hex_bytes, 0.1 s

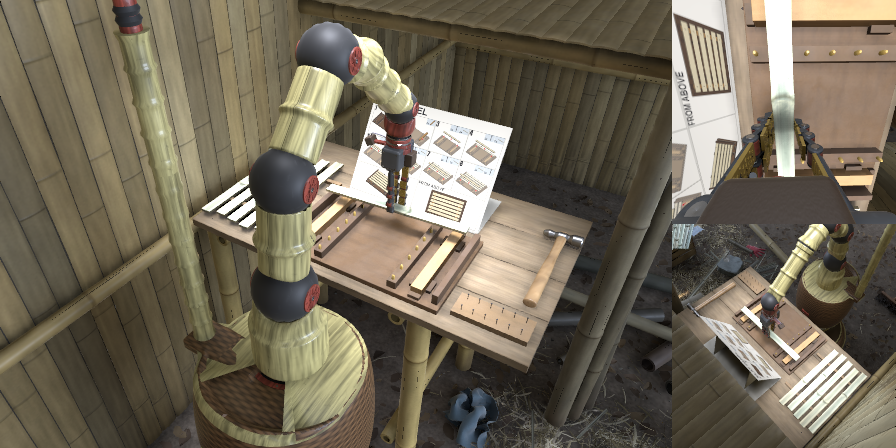R 145 835 1191, -1 100 -1, -52 -2 -85, 31. Base. Camera 1713, -1 61 80, 100 2 0

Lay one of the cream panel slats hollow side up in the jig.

80A7C984C7F8804812FFF800800800
